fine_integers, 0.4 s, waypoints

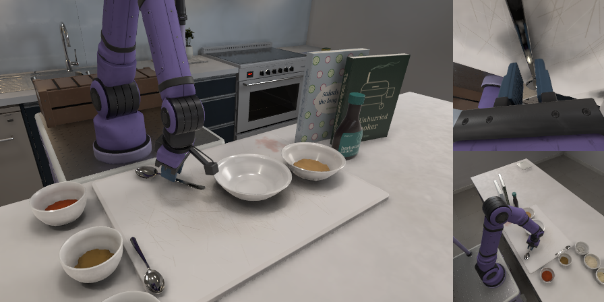R 588 -53 46, -38 -1 -92, 55 -80 -22, 21. Camera 1209 -325 452, -72 51 -46, 57 82 2
58815,-5312,4619,-28272,-9380,5654,2070

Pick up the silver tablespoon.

58879,-5335,3458,-28224,-9367,5677,1620
